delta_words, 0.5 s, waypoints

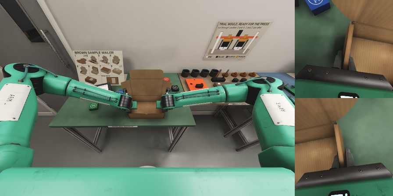R 114 591 445, 0 87 50, 100 0 -1, 13. L -124 595 441, 0 88 48, 100 0 1, 13. Base. Head 0 48. Camera 616, 0 74 67, 100 0 0

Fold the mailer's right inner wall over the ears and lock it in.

R right 1 down 25 away 1 tipnear 1 open 4 L left 2 down 9 away 1 tipaway 1 B500500500
